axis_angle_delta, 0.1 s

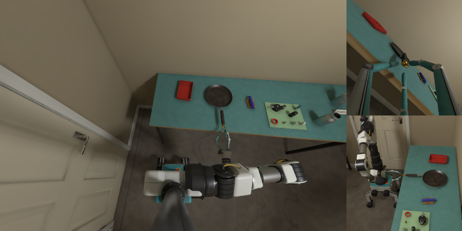R 358 -398 902, 100 -6 0, -6 -95 32, 35, tips 0 -24 199, 20 12 199, -21 12 199. Base. Camera 46 -10 1903, 41 1 -91, 1 -100 -1

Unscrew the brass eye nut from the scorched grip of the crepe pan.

position: -0.2 0.0 0.0; rotation: 1.00 -0.06 0.00 32.5; gripper: 3.6; thumb: 0.0 0.1 0.0; index: 0.0 0.0 0.0; middle: -0.1 0.1 0.0
base: 0.0 0.0 0.0
